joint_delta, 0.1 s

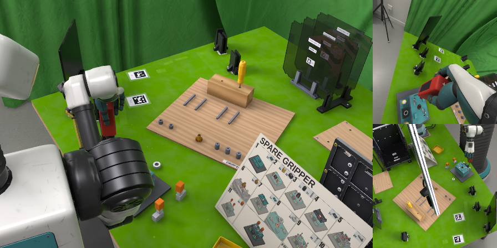R joints 24 1 111 -10 -100 12, 503 -265 305, -1 0 -100, 95 -30 -1, 36, tips 14 22 124, 21 72 126, 4 74 126, -12 62 121, -28 67 109. Torso joints 457. Base. Camera -435 -99 1088, 69 -31 -66, -39 -92 3

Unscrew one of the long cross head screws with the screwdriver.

R495501500501505501485t505539485i499476492m500485495r500500500l500500500 B500500500
